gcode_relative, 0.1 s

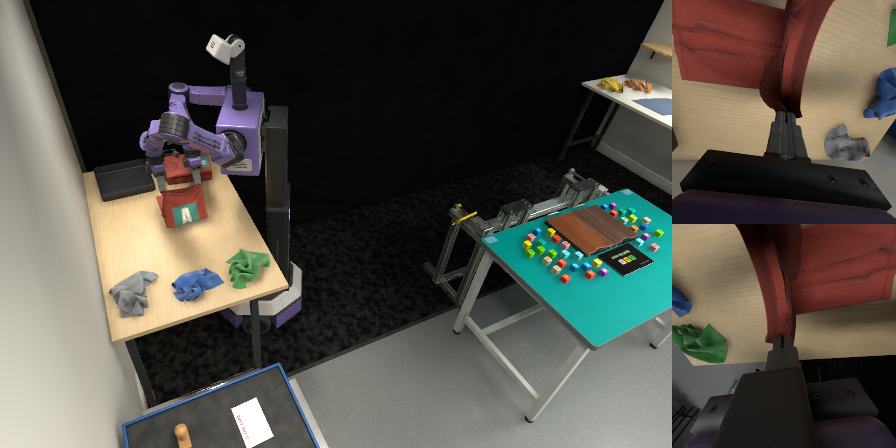R 235 156 1019, -6 14 -99, 40 -90 -16, 3. L 371 217 1020, -7 14 -99, -41 90 15, 2. Base. Camera -214 1806 2219, -9 -75 -65, -100 4 8

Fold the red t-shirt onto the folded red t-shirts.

T1 G91 G1 X2.7 Y-5.8 Z-5.7 A0.5 B0.0 C-0.5 S1.4
T2 G91 G1 X3.6 Y-6.7 Z-5.2 A0.7 B0.5 C0.2 S0.0
